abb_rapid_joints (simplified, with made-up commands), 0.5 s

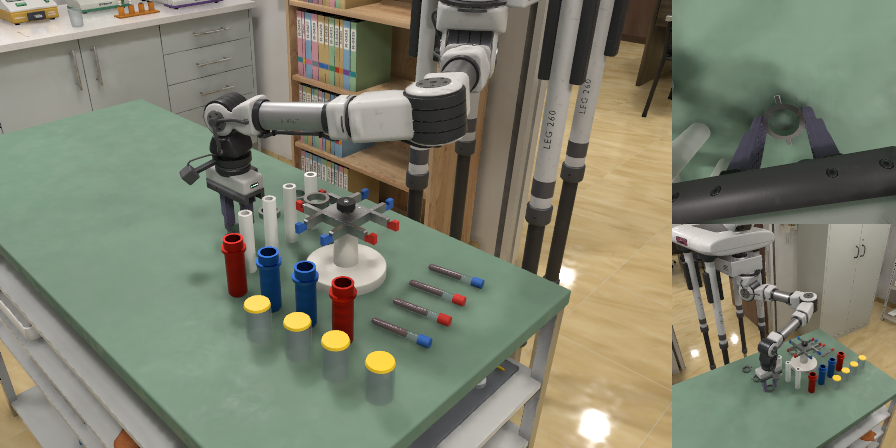R joints -23 91 98 104 91 82 106, 677 -239 16, 0 0 -100, -12 -99 0, 42. Torso joints 687. Base. Camera 1400 506 608, -71 -50 -50, -58 81 0
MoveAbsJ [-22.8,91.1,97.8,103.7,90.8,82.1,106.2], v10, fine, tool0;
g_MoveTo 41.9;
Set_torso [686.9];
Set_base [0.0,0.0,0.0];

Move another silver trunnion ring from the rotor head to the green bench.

MoveAbsJ [-22.8,91.0,98.0,103.6,90.9,82.0,106.2], v10, fine, tool0;
g_MoveTo 57.0;
Set_base [-0.2,0.1,0.0];
